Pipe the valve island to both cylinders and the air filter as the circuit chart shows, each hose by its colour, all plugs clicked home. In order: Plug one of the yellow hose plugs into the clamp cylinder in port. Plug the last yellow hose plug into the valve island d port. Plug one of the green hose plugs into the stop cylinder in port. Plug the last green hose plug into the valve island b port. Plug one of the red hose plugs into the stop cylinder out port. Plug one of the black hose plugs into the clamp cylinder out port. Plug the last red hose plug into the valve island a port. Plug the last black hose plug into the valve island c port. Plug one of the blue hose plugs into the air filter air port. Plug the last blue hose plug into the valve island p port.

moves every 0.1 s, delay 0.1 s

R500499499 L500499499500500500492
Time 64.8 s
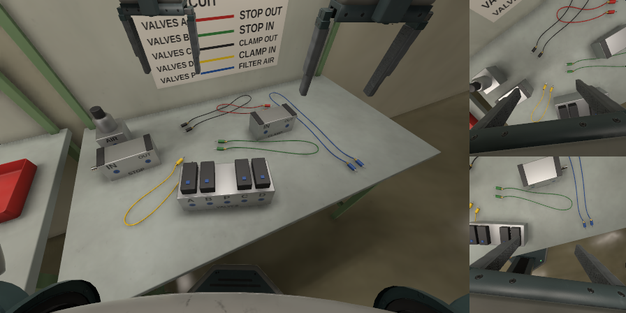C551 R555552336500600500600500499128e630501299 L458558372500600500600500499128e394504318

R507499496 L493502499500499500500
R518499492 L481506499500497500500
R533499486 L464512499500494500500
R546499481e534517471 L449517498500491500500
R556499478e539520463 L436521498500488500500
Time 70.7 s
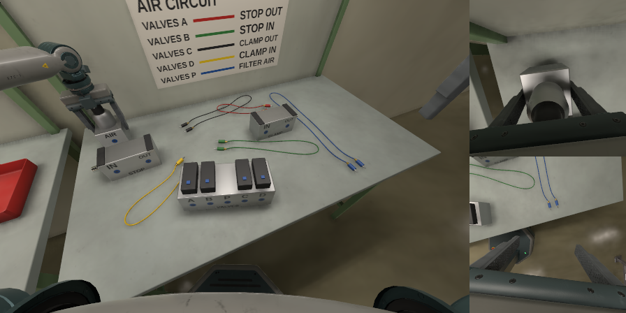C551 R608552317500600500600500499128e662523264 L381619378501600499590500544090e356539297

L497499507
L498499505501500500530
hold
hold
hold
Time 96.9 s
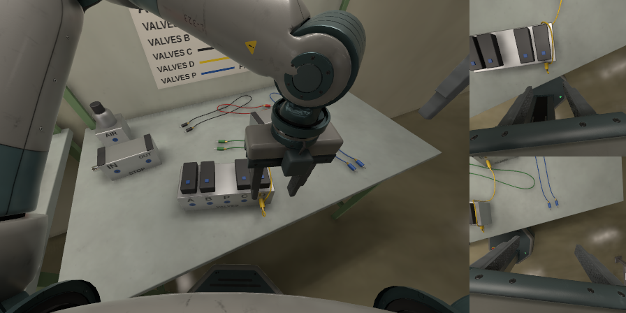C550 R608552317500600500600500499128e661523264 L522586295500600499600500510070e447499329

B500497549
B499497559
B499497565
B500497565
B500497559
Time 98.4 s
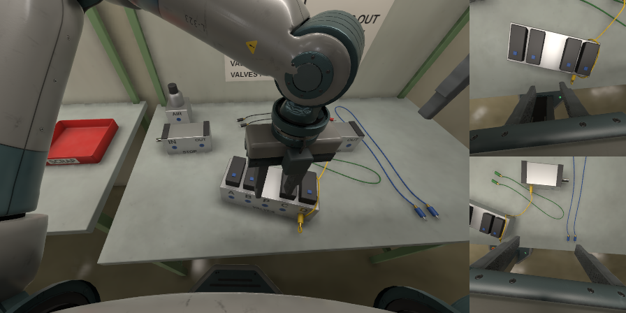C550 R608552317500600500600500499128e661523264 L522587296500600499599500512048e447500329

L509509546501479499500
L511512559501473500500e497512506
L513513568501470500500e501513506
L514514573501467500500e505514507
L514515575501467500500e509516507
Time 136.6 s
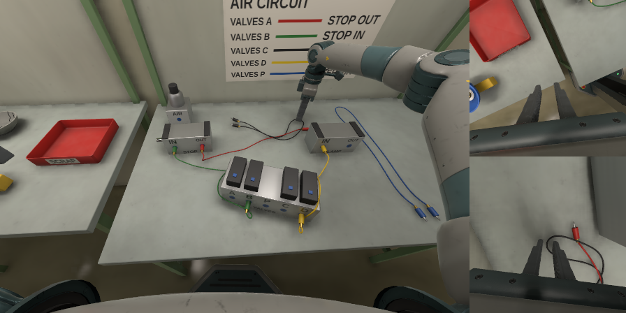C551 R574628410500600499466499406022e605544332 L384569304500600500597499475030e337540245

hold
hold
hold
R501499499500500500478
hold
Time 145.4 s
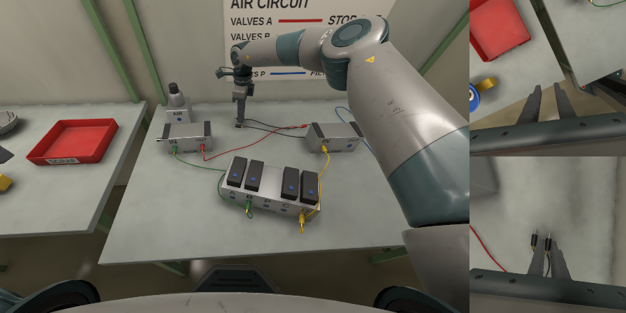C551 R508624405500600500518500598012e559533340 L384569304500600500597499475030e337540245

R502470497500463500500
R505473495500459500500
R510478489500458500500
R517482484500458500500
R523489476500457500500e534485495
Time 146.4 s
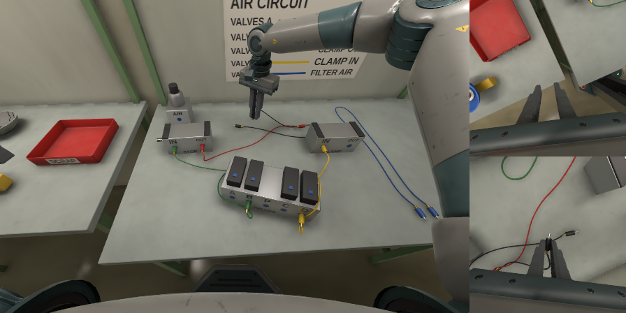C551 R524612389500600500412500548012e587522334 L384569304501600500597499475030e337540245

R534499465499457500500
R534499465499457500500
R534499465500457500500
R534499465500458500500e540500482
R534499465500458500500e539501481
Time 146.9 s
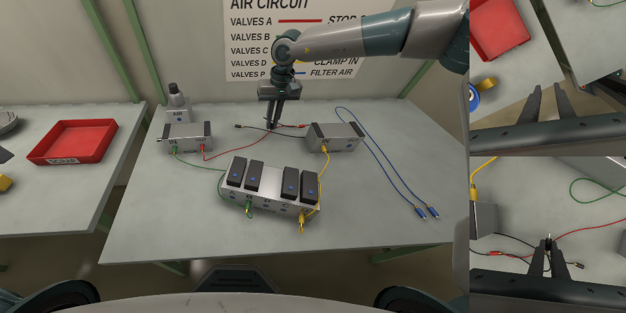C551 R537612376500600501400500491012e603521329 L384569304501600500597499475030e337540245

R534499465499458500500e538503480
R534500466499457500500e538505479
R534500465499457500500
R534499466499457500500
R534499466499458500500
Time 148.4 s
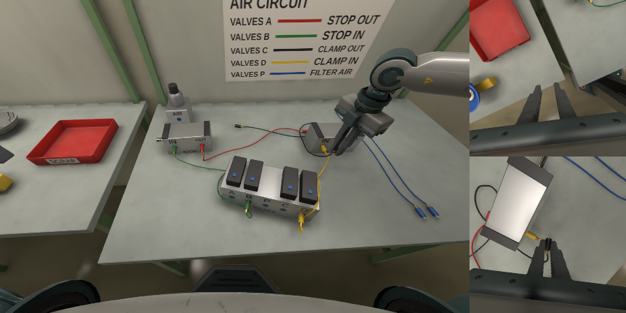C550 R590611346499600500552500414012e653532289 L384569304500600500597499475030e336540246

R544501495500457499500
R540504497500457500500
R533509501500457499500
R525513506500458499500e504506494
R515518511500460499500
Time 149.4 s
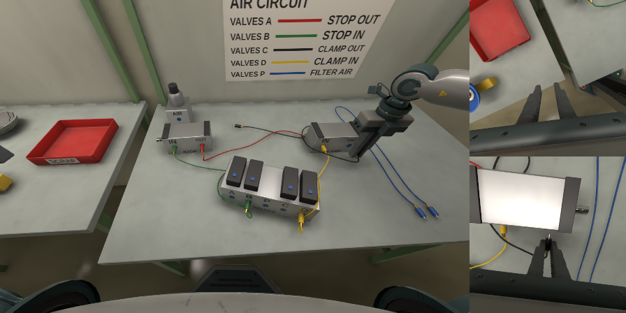C550 R608621351500600499600500504012e657539283 L384569304500600500597500475030e336540246

R500500500
hold
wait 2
R500499501
R500499503
R500499505
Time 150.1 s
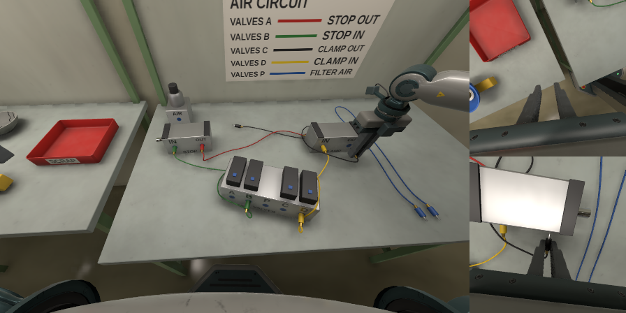C550 R608621351500600500600500505012e657539283 L384569304500600500597500475030e336540246

R500499506
R500499506
R500499505
R500499506
R500499506
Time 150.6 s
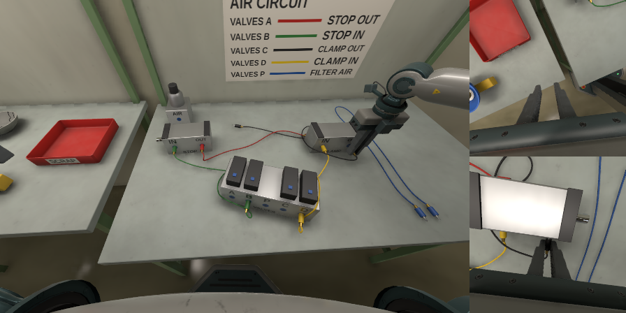C550 R608621354500600499600500505012e656539285 L384569304500600500597500475030e336540246

R500499505
hold
hold
hold
R500501508
R500502514
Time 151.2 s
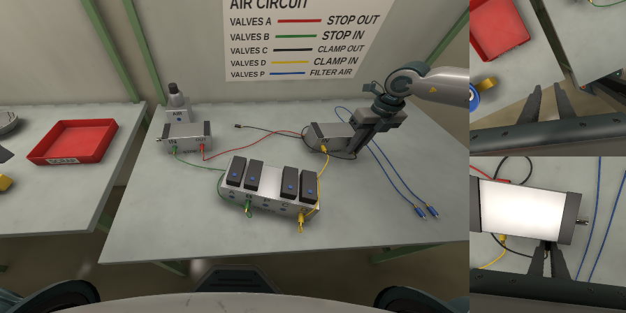C550 R608622356500600499600500505012e655539287 L384569304500600500597500475030e336540246

R500502513
R500502512
hold
R500502506
R501501502e500496499
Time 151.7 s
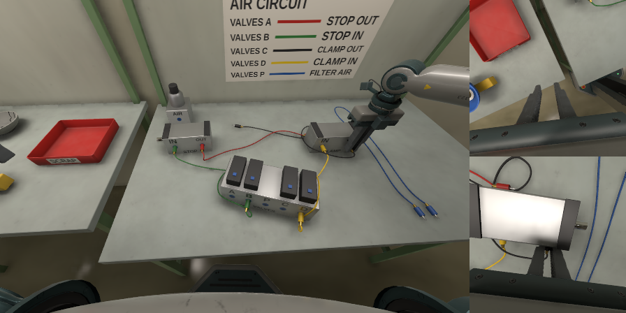C550 R608622359500600498600500505012e654539290 L384569305500600500597500475030e337540247

R501499497e503496494
hold
R500499497
hold
hold
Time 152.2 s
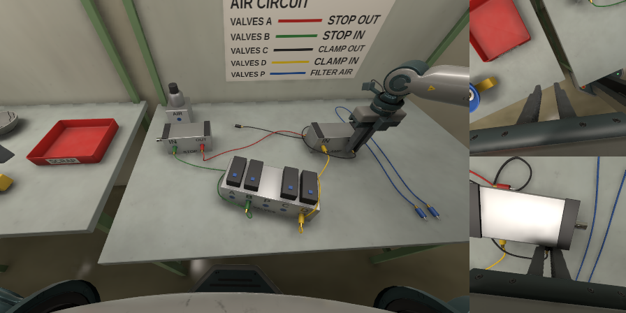C550 R608622357500600499600500505012e654538288 L384569304500600499597500475030e336540246

hold
R500499498500500500517
hold
hold
R500499498
R500497498
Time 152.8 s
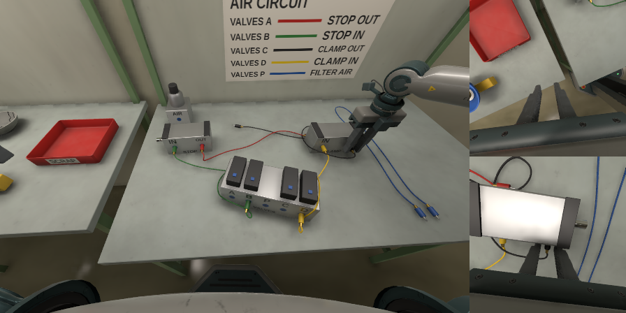C550 R608622357500600500600500505029e655538288 L384569304500600500597500475030e336540246

R500488496500501500500
R500475494500503500500
R500463491500511500500
R498456491500520500506
R488462499500530500500
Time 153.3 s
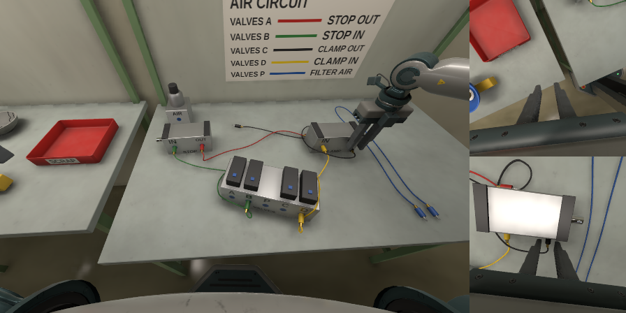C550 R608615355500600500600500500029e655536285 L384569304500600500597500475030e336540246

R477473510500536500500e486481518
R467486522499540500500
R461494529500541500500
R458498532500541500500
R457499532500541500500
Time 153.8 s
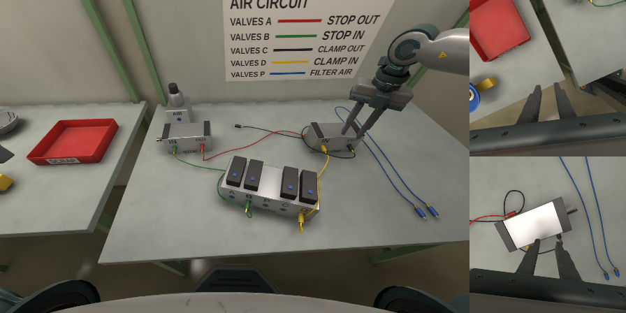C550 R598604361500600500586500450035e649529293 L384569304500600500597500475030e336540246

R457499532501541500500e462488541
R457499532501541500500
R458499532501541500500
R458500532501541500500
R460503531501541500500
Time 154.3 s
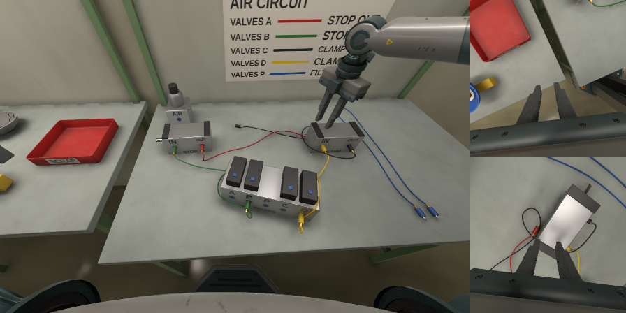C550 R579604375500600499541499409035e633524311 L384569304500600500597500475030e337540246

R463507529501540500500
R471517522501537500500e467503524
R480525515501532500500
R490527507501524500500
R497522503501516501500
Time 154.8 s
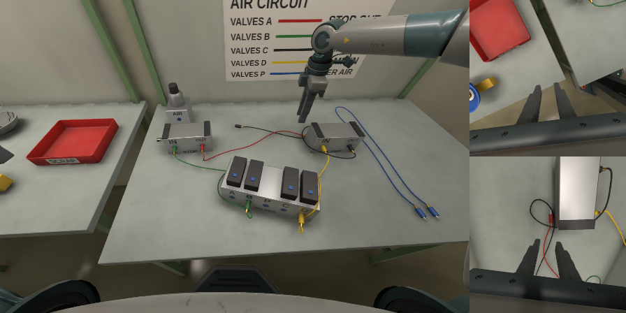C551 R564609386501600499483499401035e617525322 L384569304500600500597499475030e337540245

R500513500501508501500
hold
R501500499
hold
hold
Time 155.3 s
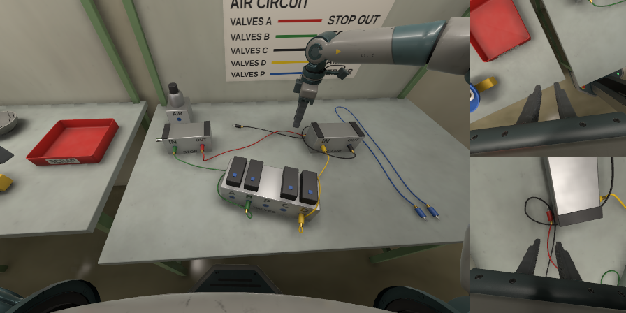C550 R563615387500600500469500405035e616527324 L384569304500600500597499475030e337540245

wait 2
R502508498500500500487
R504518497
R506526497
R507529497
R506526497
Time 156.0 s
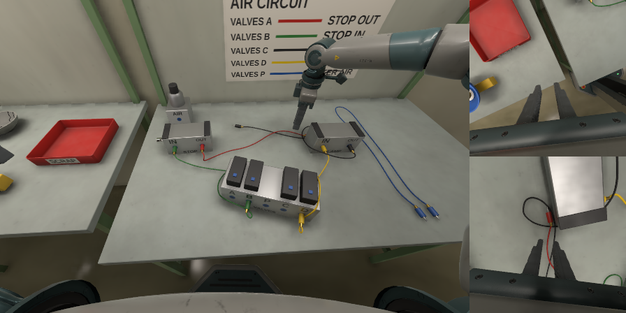C550 R564620387500600500470500405022e617530324 L384569304500600500597499475030e337540245

R505522497
R503513498
hold
R501501499
hold
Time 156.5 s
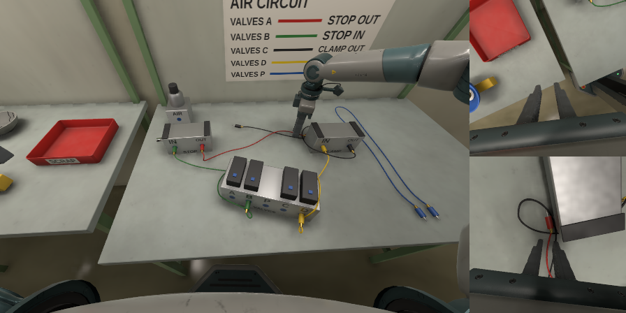C550 R566629386500600500470500405022e618535324 L384569304500600500597499475030e337540245

R501500499500500500477
hold
hold
hold
hold
hold
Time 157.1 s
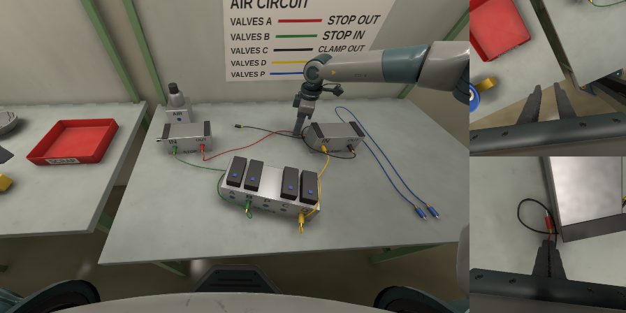C550 R566629386500600500470500405002e618535325 L384569304500600500597499475030e337540245

hold
R500497499
R500489501
R500479502
R500470504e496485499
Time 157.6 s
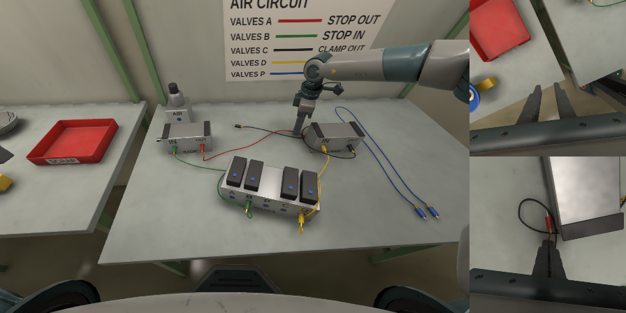C551 R565627386500600500470500405002e618534324 L384569304500600500597499475030e337540245

R499467506500498500500e494484500
R496471511500492500500e489489504
R494479516500485500500e484497509
R492488522500478500500e479502512
R491494525500474500500
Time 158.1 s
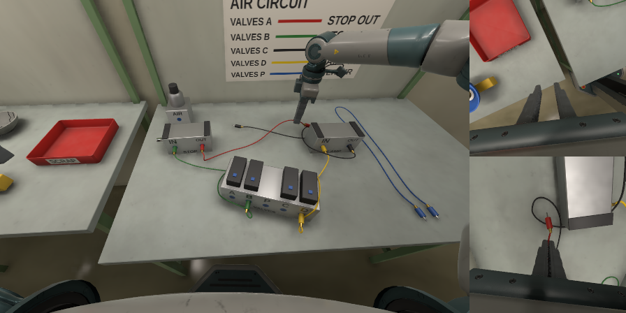C550 R564616391500600500481500402002e615529325 L384569304500600500597499475030e337540245

R488501522501476500500
R486507516501481500500
R485513509501488500500
R484516504
R484518500
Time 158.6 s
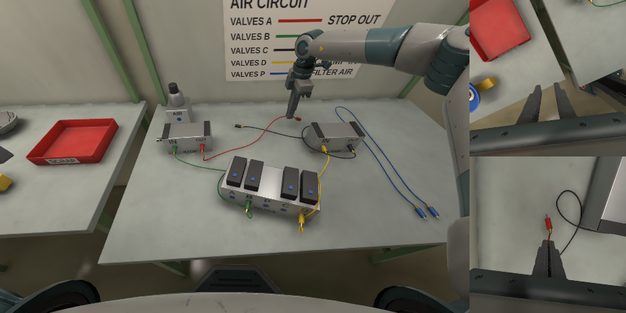C551 R557619399500600500511500401002e605533331 L384569304500600500597499475030e337540245

R483519498
R483518498
R484518499
R485517499
R487515499
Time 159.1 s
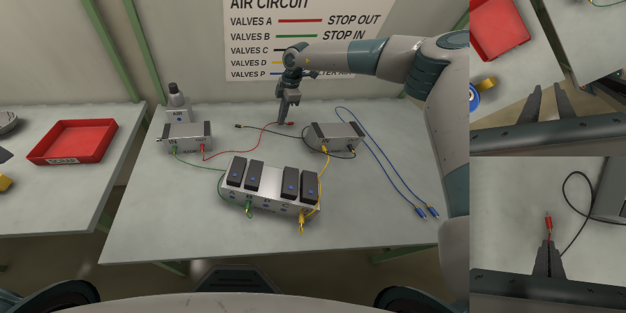C551 R549627399500600500511500401002e600538334 L384569304500600500597499475030e337540245

R492509499
R496504498500500500520
hold
hold
R501499499
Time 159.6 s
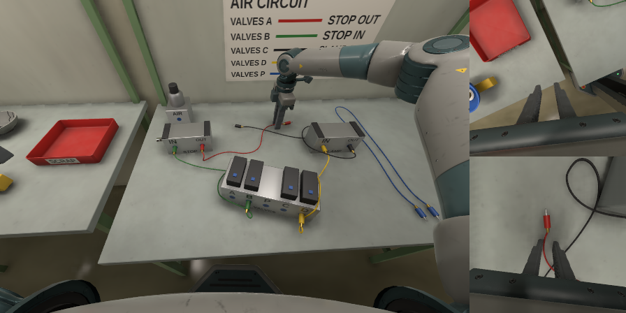C551 R547630399501600500511500401022e598539335 L384569304500600500597499475030e337540245

R501498499
R501491499
R502482499500500500525
R507474500
R513471500
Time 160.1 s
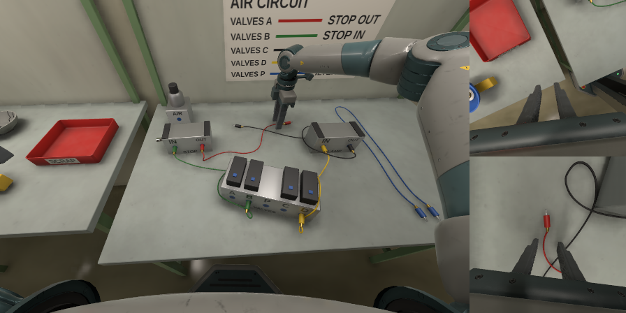C551 R548625399501600500511500401047e599537334 L384569304500600500597499475030e337540245

R522474501
R527479502
R526486502
R521489501
R513494500
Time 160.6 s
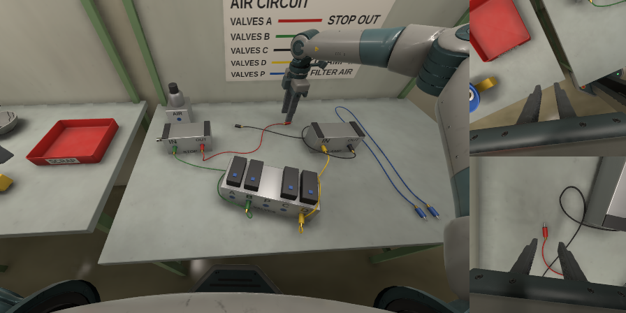C551 R557617400500600500511500401047e605533331 L384569304500600500597499475030e337540245

hold
hold
hold
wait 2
R501503500500497500482
R501507501500493500500e496504502
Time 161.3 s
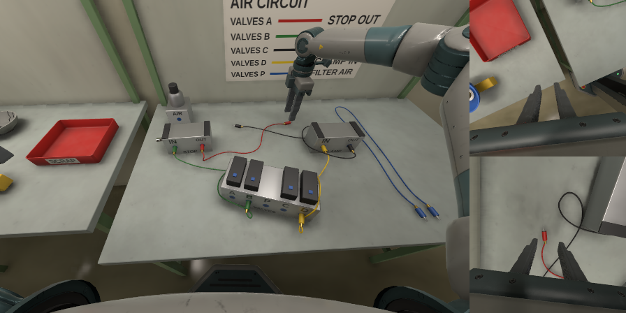C551 R559616400501600500511499401047e605533331 L384569304500600500597499475030e337540245

R501512503500488501500e495509504
R501516504500485501500e495512504
R501520504501485500500e495516505
R501523503501488500500e495517505
R501523501e496515504
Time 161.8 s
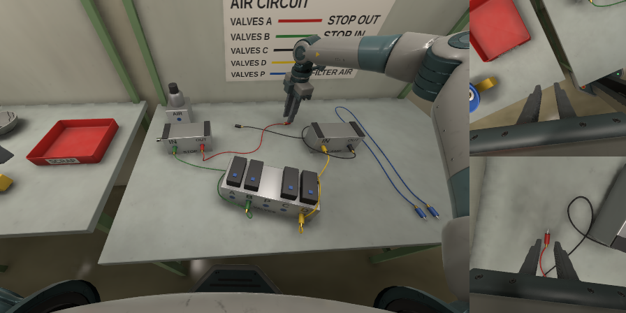C551 R559623402500600500529500404029e604537332 L384569304500600500597499475030e337540245

R501521500500497500500e496514503
R501514499e495508503
Re497504501
hold
R501499499500500500470
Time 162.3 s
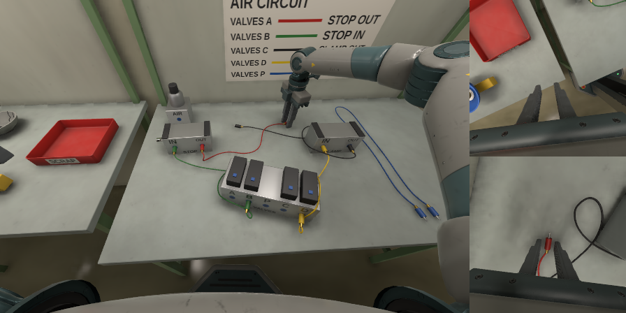C551 R559630402500600500533499406029e603541333 L384569304500600500597499475030e337540245

hold
hold
hold
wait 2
R501488499
R500475498
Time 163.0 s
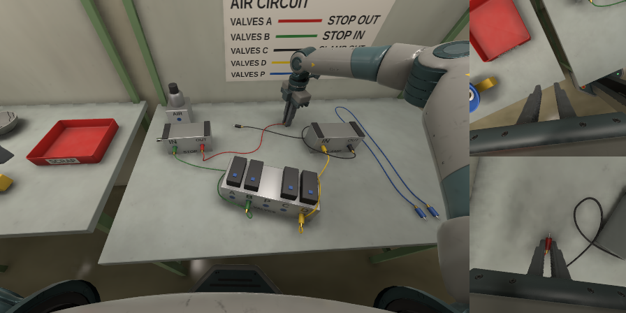C551 R559630402501600499533499406012e603541333 L384569304500600500597499475030e337540245

R495461494501499500500
R487457487500497500500
R473468476500493500500
R461483466499490500500
R453495460500489501500
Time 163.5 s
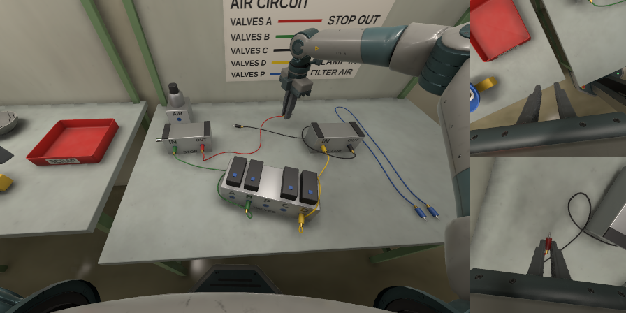C550 R553616397501600500538500407012e604533331 L384569304500600500597499475030e337540245

R451499458499488501500
R451499457499488501500e486492504
R451499457499488501500e482491505
R450499457500488501500
R451500457499488500500
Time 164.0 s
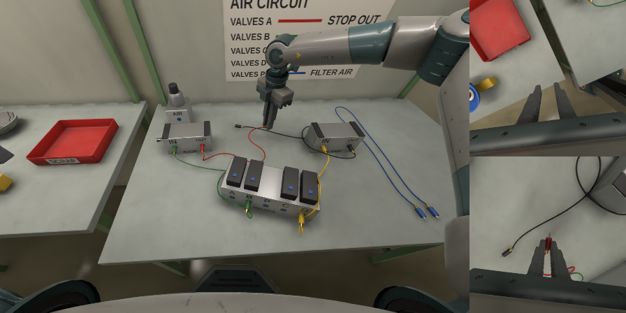C550 R531615379500600500554500416012e600528332 L384569304500600499597499475030e337540245

R451499457499488500500
R451499457499488500500
R451499457500488501500
R451499457500488501500e464496508
R451499457500488501500e462495507
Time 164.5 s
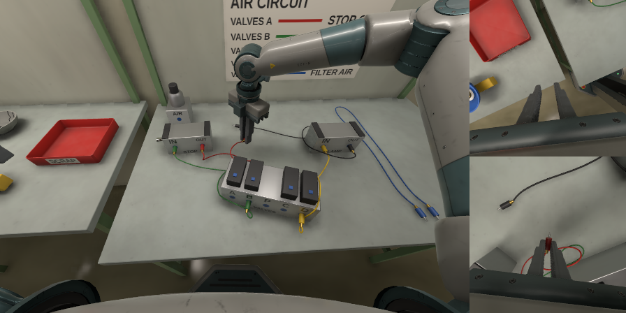C550 R509615361501600500568500427012e589526335 L384569304500600500597499475030e337540245

R451499457499488501500e459495506
R454499454499488501500
R459499451499488500500
R467499445500487500500
R475499441500487501500
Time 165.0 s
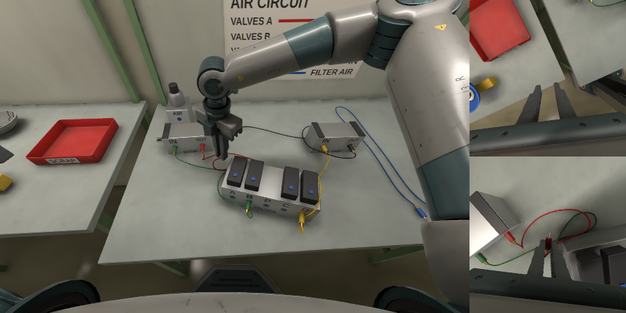C550 R488615338501600500582499443012e569522337 L384569304500600499597499475030e337540246

R482499437500488501500
R486499436499488501500e474492498
R493499435499488500500e476492498
R503499436499487500500e481492497
R518499440499487500500e494494498
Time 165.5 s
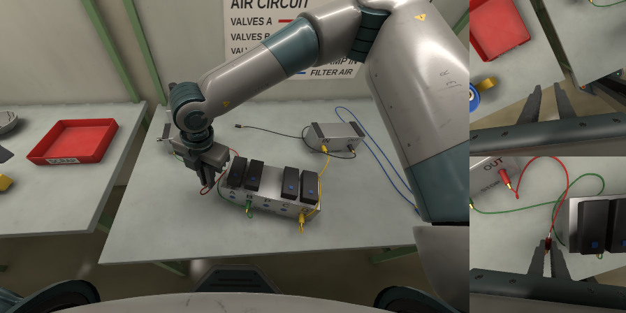C550 R483615311500600500591500459012e559518336 L384569304500600500597499475030e337540246

R530500446499488500500e503494498
R537506458499489500500
R538512472499490500500
R529516490
R518515503
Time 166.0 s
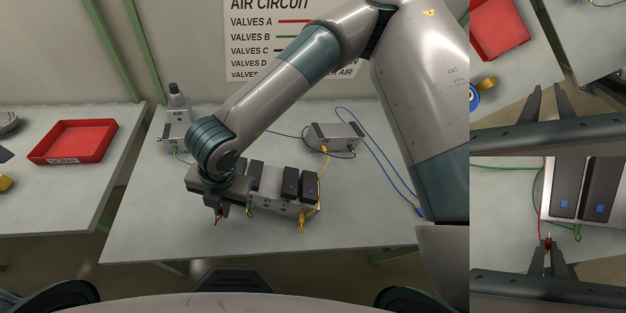C550 R495618295499600500596500474012e561518336 L384569304500600500597499475030e337540246

R508511507500499499500
hold
R501501501
hold
hold
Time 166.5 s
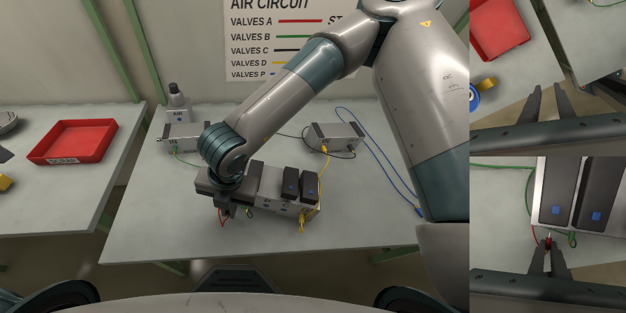C550 R498621297500600500597500475012e565521337 L384569304501600500597499475030e337540246

hold
hold
R501499500
R502499500
hold
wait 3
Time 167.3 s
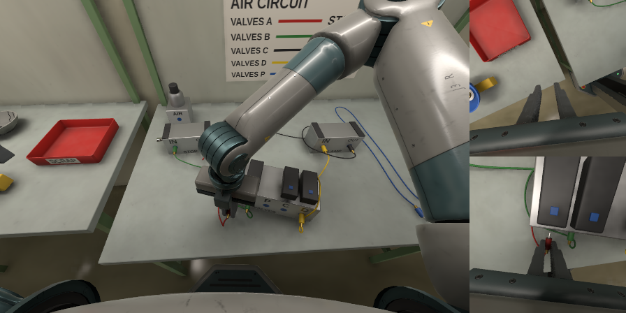C550 R498621297500600500597500475012e565521337 L384569304500600500597499475030e337540246

R500499503
R499499506
R500499508
R501500507
R502500506
R502499506
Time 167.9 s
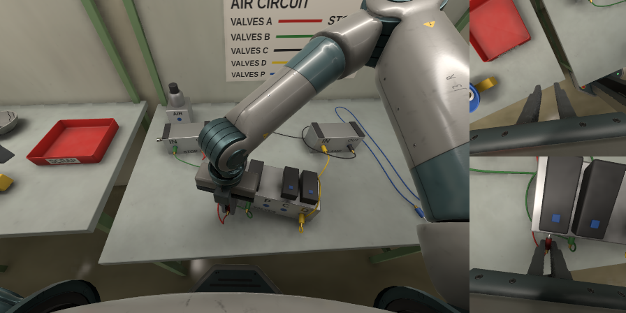C550 R498621300500600499597500475012e567522337 L384569304500600500597499475030e337540246

R503499506
R503499506
R503499505
hold
hold
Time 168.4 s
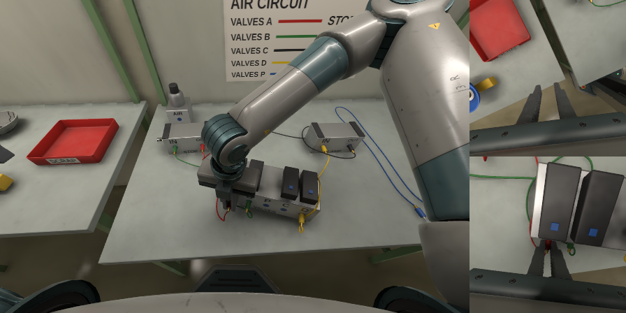C550 R499621302500600499597500475012e570522338 L384569304501600500597499475030e337540246

hold
R501499500
hold
R502500502
R503500508e506499500
R505501512e508499499
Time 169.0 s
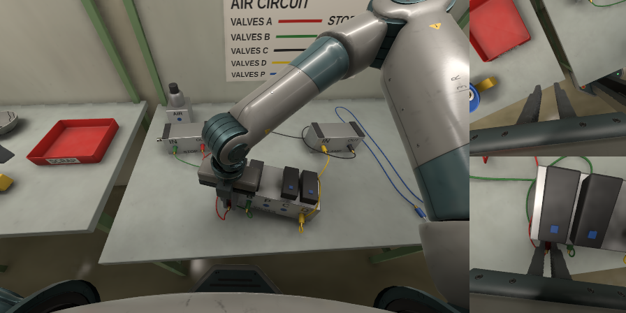C550 R499621303500600499597500475012e570522338 L384569304500600500597499475030e337540246

R505501513
hold
hold
R503501506
R501500501
R501499498
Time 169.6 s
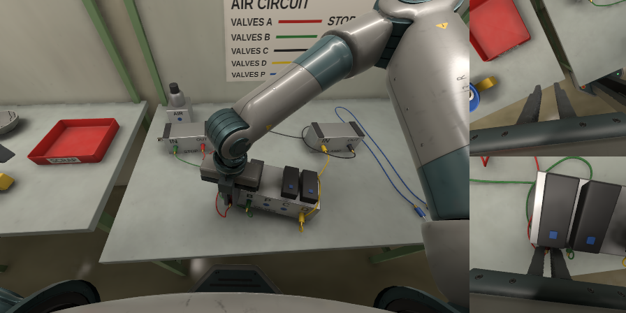C550 R500621305500600498597500475012e572522338 L384569305500600500597499475030e337539247

R501499497
hold
hold
R501499498500500500517 L510501504501497500519
R501497497 L520504512501493500500
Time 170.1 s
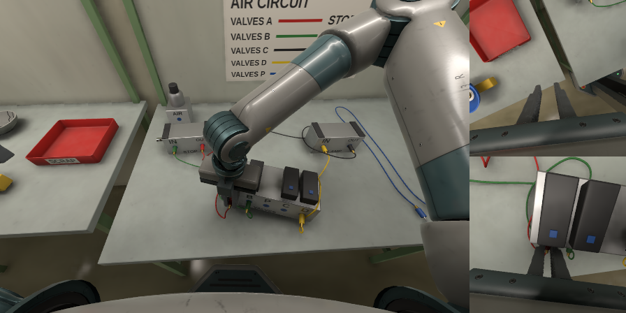C550 R499621304500600500597500475012e570521337 L384569304501600500597499475030e337539246

R500488494 L534508524500487500500
R499476492 L545510533500483500500
R498460491 L555513540500479500500
R498447490e506462486 L562515543501477500500
R499438491e509458482 L565516546501475499500
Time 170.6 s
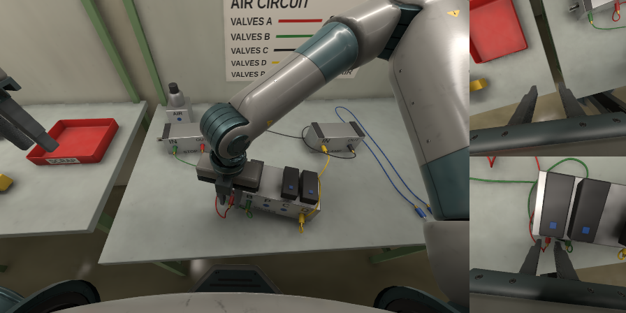C550 R499614302500600500597500475029e571516335 L398572315500600499600500495049e341525257

R499435491e511458480 L566516547501475499500
R501435491e514463480 L566516547501475499500
R505436492e518466479 L566517547501475499500
R516439493e529471479 L566517547502475499500
R529444494e540477478 L567516547502475499500
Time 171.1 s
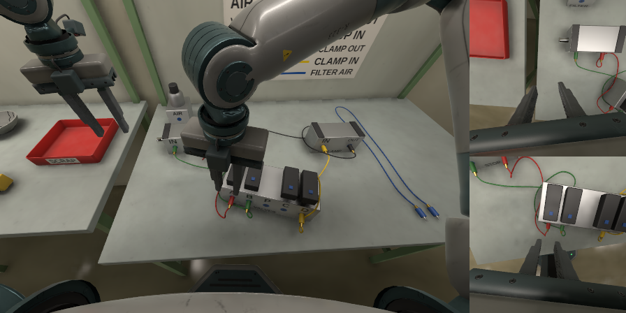C550 R498587298500600500597500475029e576498326 L426580336499600499595501532049e360505285

R543456496e553487478 L567516548502475499500
R555470497e563499479 L567516548501475499500
R562484499e568509479 L566516548501475499500
R565492500e571517478 L566516548501474499500
R566497501e571522474 L566516547502474499500
